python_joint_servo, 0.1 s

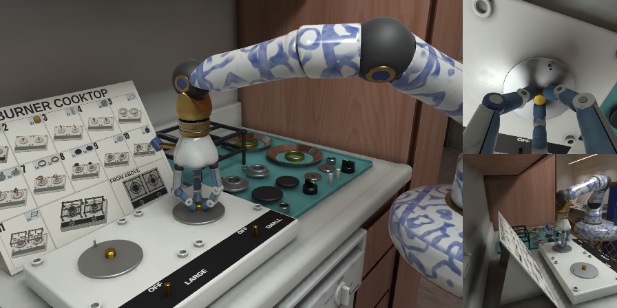R joints -66 59 -55 68 47 74 118, 513 365 67, 0 0 -100, -24 -97 0, 13, tips 0 -14 147, 12 7 146, -14 8 147. Torso joints 582. Base. Camera -48 903 472, 61 -70 -36, -76 -65 -2
arm.servo_j([-1.149, 1.034, -0.955, 1.192, 0.821, 1.293, 2.055])
arm.gripper.move(0.013)
arm.move_thumb(0.000, -0.014, 0.147)
arm.move_index(0.012, 0.007, 0.146)
arm.move_middle(-0.014, 0.008, 0.147)
torso.move(0.582)
base.move(0.000, 0.000, 0.000)

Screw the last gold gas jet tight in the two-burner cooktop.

arm.servo_j([-1.149, 1.033, -0.957, 1.195, 0.822, 1.294, 2.070])
arm.gripper.move(0.015)
arm.move_thumb(0.000, -0.015, 0.147)
arm.move_index(0.013, 0.008, 0.146)
arm.move_middle(-0.015, 0.009, 0.147)
